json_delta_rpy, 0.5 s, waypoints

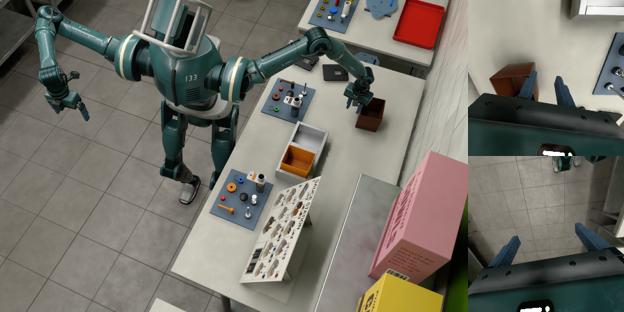R 339 -341 384, 0 0 -100, 0 100 0, 110. L -176 678 139, 1 -1 -100, -33 -94 1, 36. Base. Camera 1078 537 1679, -49 -16 -86, -29 96 -2

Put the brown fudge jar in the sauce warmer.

{"right": {"position": {"x": -0.3, "y": 0.1, "z": 0.2}, "rotation": {"roll": -0.1, "pitch": 0.0, "yaw": 0.0}}, "left": {"position": {"x": -61.2, "y": 39.2, "z": -23.2}, "rotation": {"roll": 0.2, "pitch": 0.0, "yaw": 18.5}}}
